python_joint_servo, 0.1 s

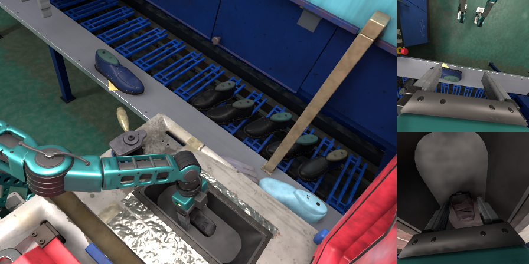R joints 82 80 -95 47 -99 70 -120, 351 -768 68, 0 -33 -94, 100 0 0, 66. L joints 116 2 -79 72 -68 108 -104, 407 -47 353, 0 0 -100, 0 100 0, 94. Torso joints 176. Camera 24 -863 860, 57 27 -78, 61 -77 18
right.servo_j([1.435, 1.397, -1.649, 0.814, -1.734, 1.222, -2.090])
right.gripper.move(0.066)
left.servo_j([2.028, 0.036, -1.379, 1.252, -1.183, 1.890, -1.818])
left.gripper.move(0.094)
torso.move(0.176)

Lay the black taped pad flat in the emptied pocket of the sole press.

right.servo_j([1.445, 1.401, -1.645, 0.819, -1.743, 1.234, -2.090])
left.servo_j([2.028, 0.037, -1.378, 1.253, -1.183, 1.890, -1.817])
